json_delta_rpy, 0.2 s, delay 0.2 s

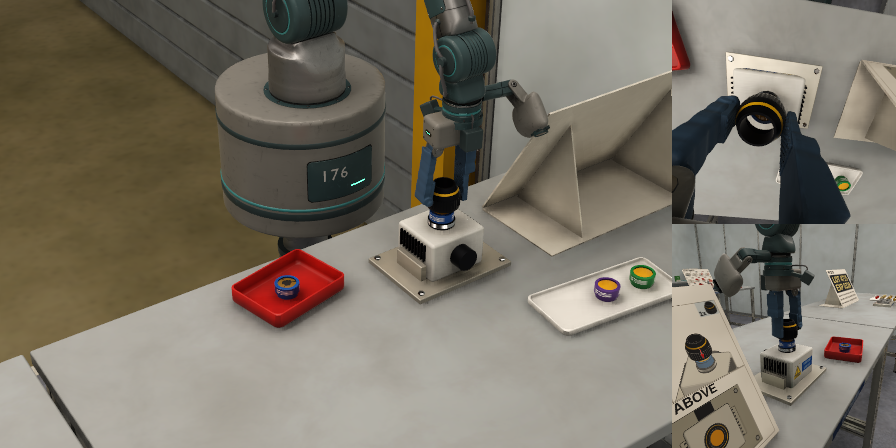R 486 39 142, 0 0 -100, 10 100 0, 54. Base. Camera 1738 -910 1082, -73 42 -54, 50 86 -1

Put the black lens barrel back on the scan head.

{"arm": {"position": {"x": -0.8, "y": -0.6, "z": -4.4}, "grip": 0.49}}
